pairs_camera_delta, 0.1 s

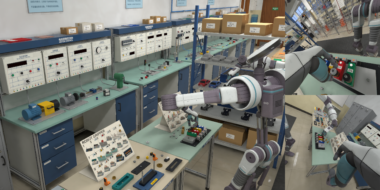R 883 -110 2635, 0 94 34, -93 12 -34, 22, tips 24 29 133, 25 88 135, 9 54 92. L 445 269 2386, 0 94 33, -98 6 -17, 2, tips 4 -41 153, 41 -72 155, 9 -55 87. Base. Camera 1169, 0 -94 -34

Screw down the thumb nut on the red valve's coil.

R: position x=+0 y=+0 z=+0 grip=+1 thumb thumb_x=+0 thumb_y=+0 thumb_z=+0 index index_x=+0 index_y=+0 index_z=+0 middle middle_x=+0 middle_y=-1 middle_z=+0 | L: position x=+0 y=+0 z=+0 grip=+13 thumb thumb_x=+16 thumb_y=+9 thumb_z=+0 index index_x=-16 index_y=-9 index_z=+0 middle middle_x=+0 middle_y=+0 middle_z=+0 | base forward=+0 left=+0 turn_left=+0.0
